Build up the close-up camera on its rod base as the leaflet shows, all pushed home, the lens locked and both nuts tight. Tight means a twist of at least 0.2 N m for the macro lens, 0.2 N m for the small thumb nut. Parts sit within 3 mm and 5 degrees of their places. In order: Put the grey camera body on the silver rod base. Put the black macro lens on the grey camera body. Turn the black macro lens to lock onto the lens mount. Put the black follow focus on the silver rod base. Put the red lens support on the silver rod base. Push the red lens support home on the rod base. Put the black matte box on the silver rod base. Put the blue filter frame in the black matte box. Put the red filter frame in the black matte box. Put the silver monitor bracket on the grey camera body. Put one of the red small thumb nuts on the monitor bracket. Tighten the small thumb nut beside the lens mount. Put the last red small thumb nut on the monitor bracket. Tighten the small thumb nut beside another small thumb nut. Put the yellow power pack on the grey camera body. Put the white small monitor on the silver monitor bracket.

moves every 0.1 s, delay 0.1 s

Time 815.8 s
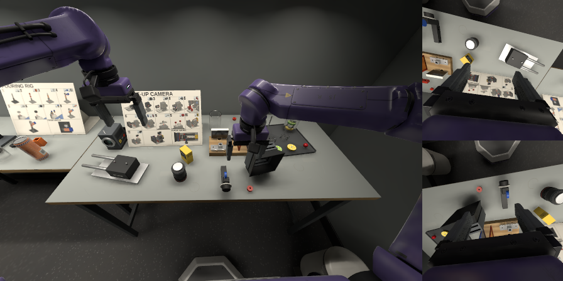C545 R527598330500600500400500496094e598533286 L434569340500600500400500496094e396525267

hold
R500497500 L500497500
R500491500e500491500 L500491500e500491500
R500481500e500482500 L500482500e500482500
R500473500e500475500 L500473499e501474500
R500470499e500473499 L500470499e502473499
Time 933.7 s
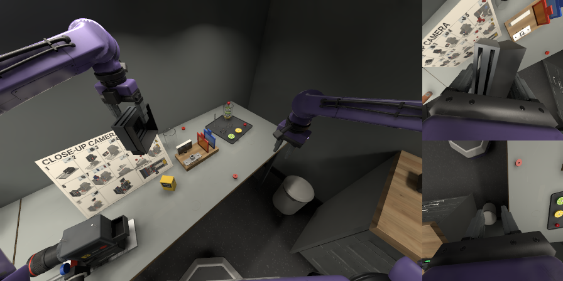C545 R569610343501600499432501574037e608530269 L433574351500600501600500495077e395537282

B500500586
B500500585
B499500583
B499500581
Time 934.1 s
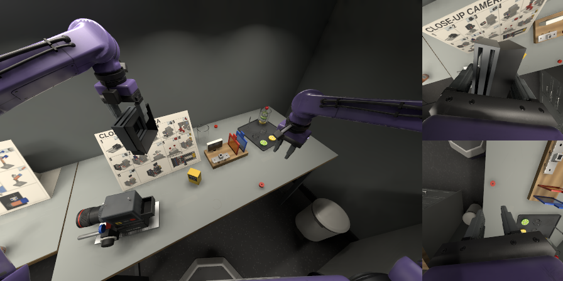C545 R569610343501600499432501574037e608530269 L433574351500600500600500495077e395537281

B500500578
B500500574
B499500570
B499500565
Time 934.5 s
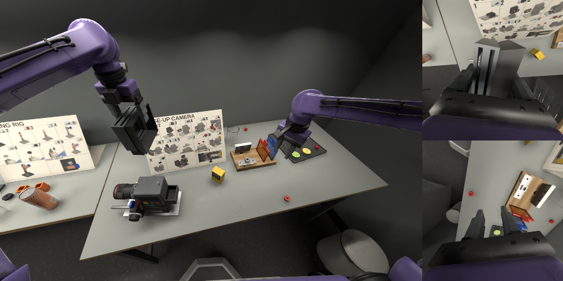C545 R569610343501600499432501574037e608530270 L433574351500600500600500495077e395537281

B500500559
B500500553
R501500499 B500500547
B500500540
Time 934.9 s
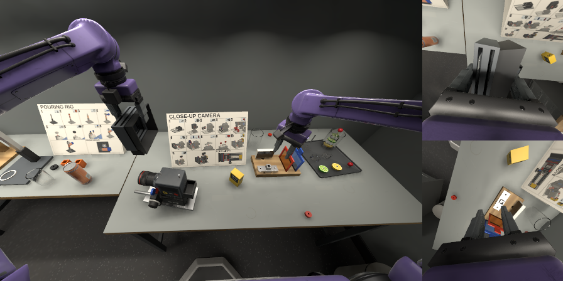C545 R569610343501600499432501574037e608530271 L433574351500600501600500495077e395537280

L502498500 B500500532
B500500525
R502500499 B500500517
R502500499 L502499500 B500500509
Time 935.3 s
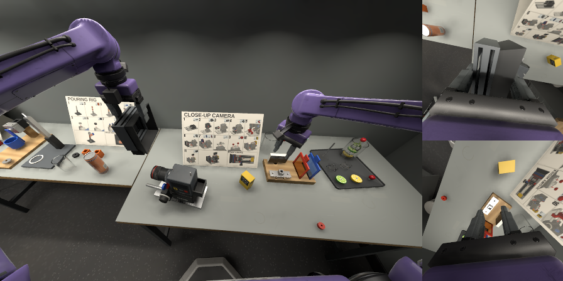C545 R570610343501600499432501574037e607530272 L433574351500600500600500495077e394537279

R502500499
hold
hold
hold
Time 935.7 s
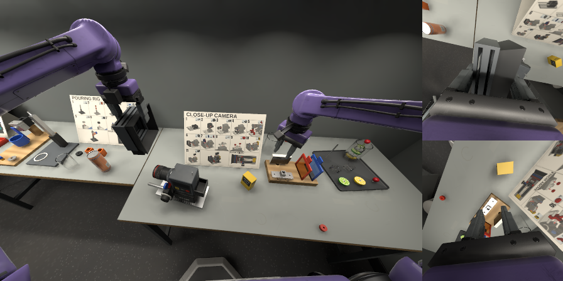C545 R570610343501600499432501574037e607530272 L433574351500600500600500495077e394537278

hold
L496503499500493500500
L493508500500484500500
L487514500500472500500
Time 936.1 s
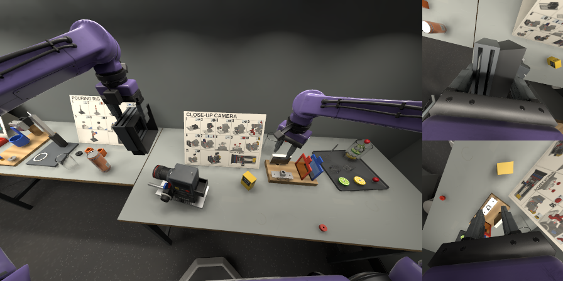C545 R570610343501600499432501574037e607530272 L432575351500600500600500499077e394537278

L483518500500465500500
L479522500500460500500
L478523500500459500500
L478522500500458500500e491504493
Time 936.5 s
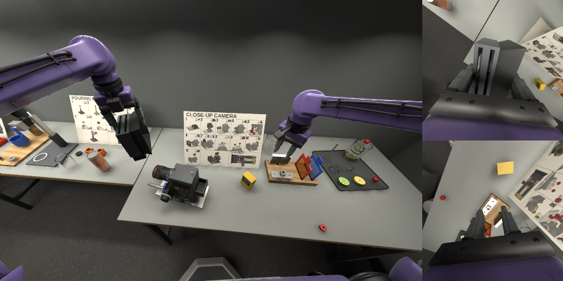C545 R570610343501600499432501574037e607530273 L426582351500600501591499542077e391537276

L479522500500458500500
L479522500499458500500
L478522501499459500500
L478522500499459500500
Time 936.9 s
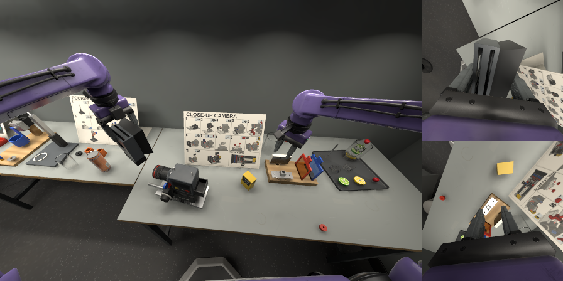C545 R570610343501600499432501574037e607530272 L418591352501600501556499583077e388538273

L479522500500458500500
L479522499500458500500e495502496
L480522499500458500500
L482524499499459500500
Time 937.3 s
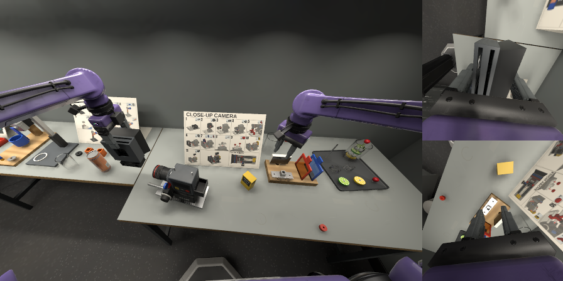C545 R570610343501600499432501574037e607530273 L410600352501600501507499600077e387538271

L485525498499459500500
L488526497499459500500
L492527496499458500500e501500500
L496528494499458500500e502500502
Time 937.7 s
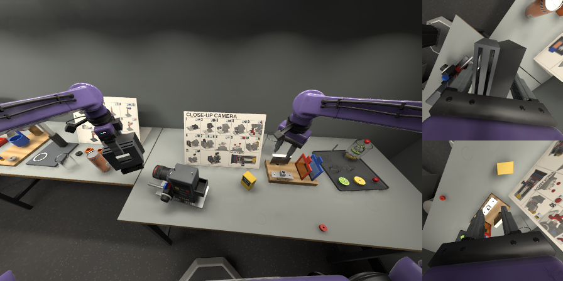C545 R570610343501600499432501574037e607530272 L405610351501600501456500590077e386538271

L499529493499458500500
L504527493500459500500
L509526492499460500500
L515521491499466500500
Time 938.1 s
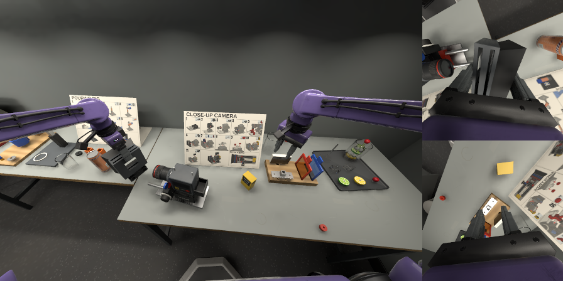C545 R570609343501600499432501574037e607530272 L405620349501600501416500555077e388537271

L519516491499474500500
L521508492500486500500e507495503
L519502493e504497502
L513499496500499499500
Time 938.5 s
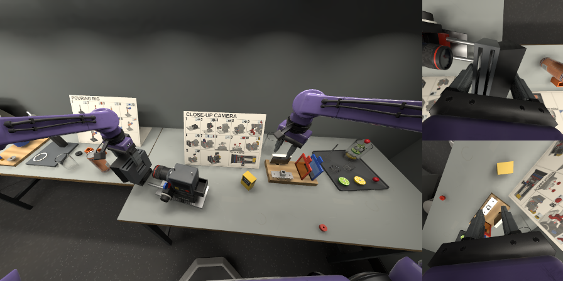C545 R570610343501600499432501574037e607530272 L411626347500600501404500528077e392534273

hold
hold
hold
L501498499
L503498499
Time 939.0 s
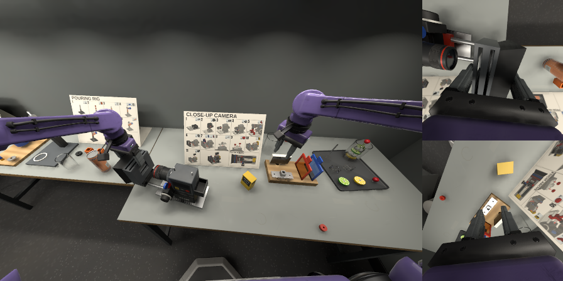C545 R570610343501600499432501574037e607530272 L414627346501600500404501527077e392534274

L505497498
L506497498
L507498498
L507498498
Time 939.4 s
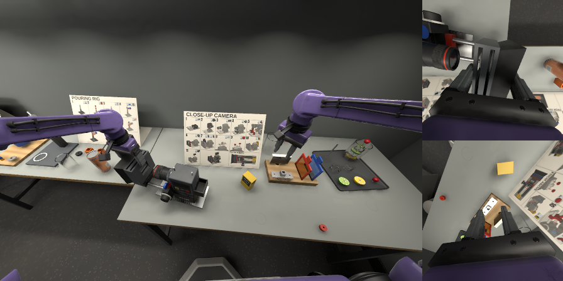C545 R570610343501600499432501574037e607530273 L415626346501600500404501527077e393533274

L507498498
L506498498
L506499497
L506499497
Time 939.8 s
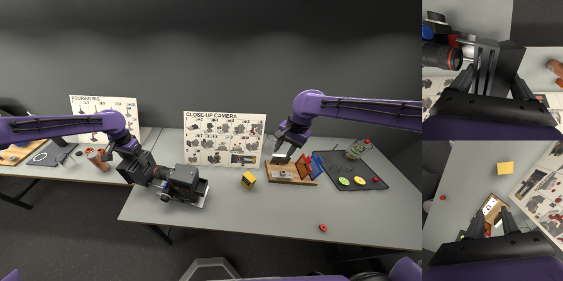C545 R570610343501600499432501574037e607530272 L418626345501600500404501527077e394533274

L506499498
L506498498
L507498498
L507498498
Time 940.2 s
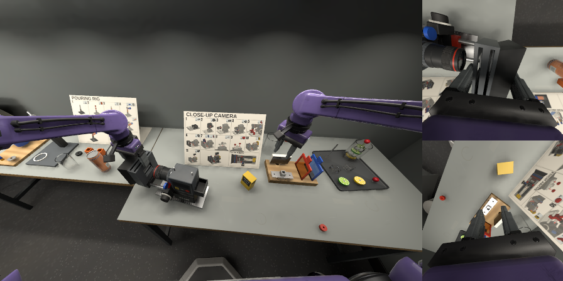C545 R570610343501600499432501574037e607530272 L420626344501600500404501528077e394532274

L506499498
L506499498
L506499497
L506498497
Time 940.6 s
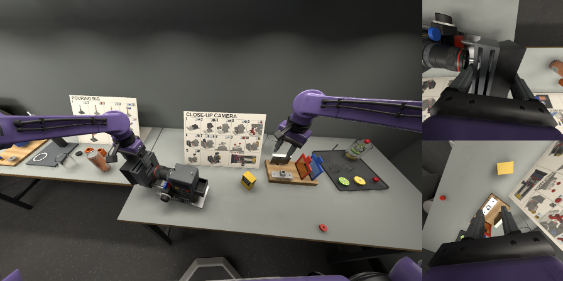C545 R570610343501600499432501574037e607530273 L422626344501600500404501527077e395531274

L506498498
L506498498
L507499498
L507499497
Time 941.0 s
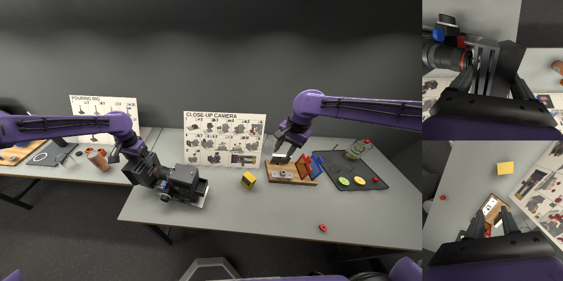C545 R570610343501600499432501574037e607530272 L424626343501600500404501527077e396531275

L506498498
L506498498
L506498498
L507499498
